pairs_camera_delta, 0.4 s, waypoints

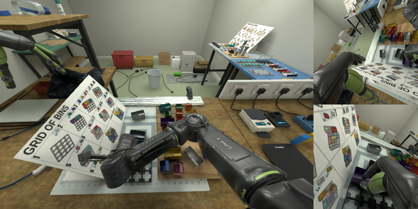R -156 203 494, -25 59 77, 13 -77 63, 0, tips 14 36 125, 16 54 126, 6 45 65, -10 42 58, -22 41 53. L -348 -83 308, 0 72 69, -69 50 -52, 96, tips 15 12 123, 21 -106 124, 4 -106 125, -13 -107 122, -28 -104 102. Base. Camera 542, 0 -72 -69

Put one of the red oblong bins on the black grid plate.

R: position x=+5 y=-18 z=-10 rotation rx=+0.2 ry=+0.3 rz=+0.4 grip=+4 thumb thumb_x=+1 thumb_y=-3 thumb_z=-1 index index_x=-1 index_y=+7 index_z=-1 middle middle_x=+0 middle_y=-2 middle_z=+8 ring ring_x=+0 ring_y=-2 ring_z=+7 little little_x=+1 little_y=-2 little_z=+5 | L: position x=+0 y=+1 z=+0 rotation rx=+0.4 ry=+0.1 rz=-0.4 | base forward=+0 left=+0 turn_left=+0.0
